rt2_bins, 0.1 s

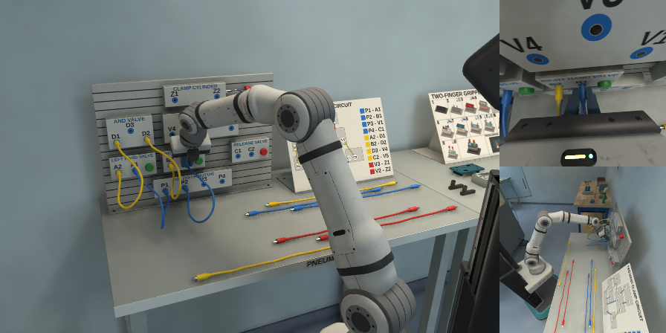R 618 -420 153, 36 -51 -78, -81 -58 0, 13. Base. Camera 149 679 606, 22 -90 -37, -97 -24 0

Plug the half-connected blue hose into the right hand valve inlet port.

0 129 127 128 128 128 128 254 128 128 128
